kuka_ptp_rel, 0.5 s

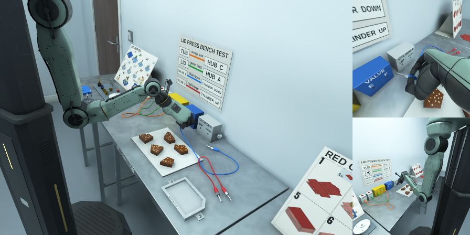R joints 48 -1 118 -8 -75 58, 434 -379 70, 51 2 -86, -10 -99 -9, 0, tips 23 41 128, 25 67 131, 8 54 76, -14 52 67. Torso joints 691. Base. Camera -461 -766 641, 79 38 -49, 48 -88 8

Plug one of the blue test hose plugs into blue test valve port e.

PTP_REL {A1 -21.11, A2 0.61, A3 -3.34, A4 -23.32, A5 -12.32, A6 37.48}
GRIP(0.5)
